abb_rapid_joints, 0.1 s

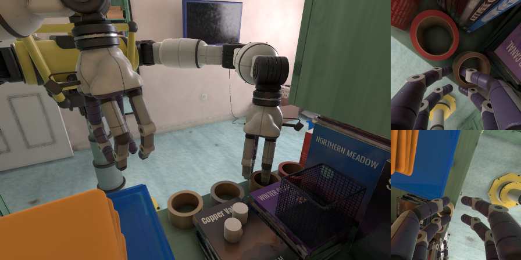R joints 110 26 -97 90 -77 88 60, 750 -138 218, 11 3 -99, -99 -4 -11, 30, tips 30 -28 235, 29 27 235, -29 27 235, -29 -27 235. L joints 89 30 -88 72 -89 83 -22, 879 246 36, 7 -13 -99, 43 -89 14, 15, tips 29 19 235, 29 -21 234, -29 -21 235, -29 20 235. Torso joints 531. Camera 1203 -301 482, -69 59 -42, 65 76 -2
T_ROB_R: MoveAbsJ [109.8,26.4,-97.1,90.2,-77.5,87.6,60.5], vmax, fine, tool0;
T_ROB_R: g_MoveTo 29.7;
T_ROB_R: Set_thumb [29.5,-27.9,234.7];
T_ROB_R: Set_index [29.5,27.4,234.8];
T_ROB_R: Set_middle [-29.5,27.5,234.8];
T_ROB_R: Set_ring [-29.5,-27.3,234.8];
T_ROB_L: MoveAbsJ [89.0,29.8,-88.3,71.8,-88.6,82.9,-22.4], vmax, fine, tool0;
T_ROB_L: g_MoveTo 14.9;
T_ROB_L: Set_thumb [29.5,19.2,234.8];
T_ROB_L: Set_index [29.5,-21.3,234.4];
T_ROB_L: Set_middle [-29.5,-20.7,234.8];
T_ROB_L: Set_ring [-29.5,20.0,234.9];
Set_torso [530.6];

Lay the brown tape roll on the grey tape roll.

T_ROB_R: g_MoveTo 29.8;
T_ROB_R: Set_thumb [29.5,-27.8,234.7];
T_ROB_R: Set_index [29.5,27.3,234.8];
T_ROB_R: Set_middle [-29.5,27.3,234.8];
T_ROB_R: Set_ring [-29.5,-27.7,234.9];
T_ROB_L: g_MoveTo 6.6;
T_ROB_L: Set_thumb [29.5,14.3,234.8];
T_ROB_L: Set_index [29.5,-16.3,234.4];
T_ROB_L: Set_middle [-29.5,-15.7,234.8];
T_ROB_L: Set_ring [-29.5,14.0,234.9];
